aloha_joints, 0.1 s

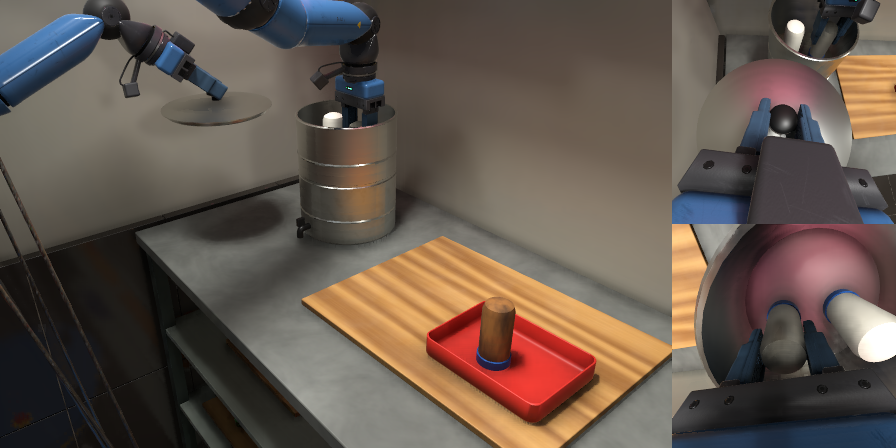R joints 3 48 33 0 -81 18, 685 -242 206, 1 0 -100, 34 94 0, 45. L joints -25 -1 116 8 -66 -10, 524 -20 323, 63 -43 -64, -57 -82 0, 33. Torso joints 845. Base. Camera -343 -816 614, 76 47 -45, 52 -86 -2
[-0.431, -0.022, 2.031, 0.143, -1.145, -0.176, 0.35, 0.044, 0.843, 0.575, 0.002, -1.412, 0.306, 0.48, 0.845, 0.000, 0.000, 0.000]

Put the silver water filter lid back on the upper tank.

[-0.431, -0.024, 2.035, 0.143, -1.145, -0.175, 0.01, 0.044, 0.837, 0.588, 0.001, -1.419, 0.451, 0.38, 0.845, 0.000, 0.000, 0.000]
